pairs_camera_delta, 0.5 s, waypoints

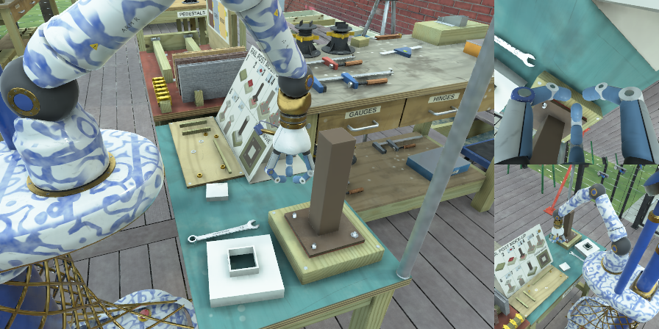R 104 38 825, 1 86 50, 90 -23 37, 20, tips 0 -18 132, 16 9 133, -15 9 133. Base. Camera 1349, -2 -82 -57

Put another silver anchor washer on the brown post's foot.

position x=-151 y=-56 z=+106 rotation rx=+2.8 ry=+11.8 rz=+7.1 grip=+1 thumb thumb_x=+0 thumb_y=+0 thumb_z=+0 index index_x=+0 index_y=+0 index_z=+0 middle middle_x=+0 middle_y=+0 middle_z=+0
